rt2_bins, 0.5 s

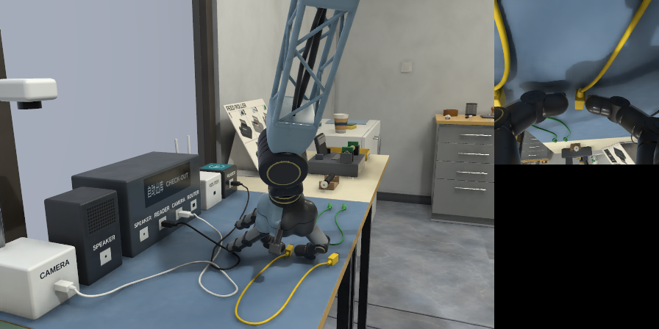R 607 -167 14, -5 -54 -84, 96 -24 10, 19, tips 0 -22 158, 30 121 160, 0 20 160, -30 123 158. Camera 603 678 382, 11 -97 -21, -99 -11 -1

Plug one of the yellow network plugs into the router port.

0 124 131 144 130 126 125 210 128 127 128 128 127 129 128 129 128 128 128 128
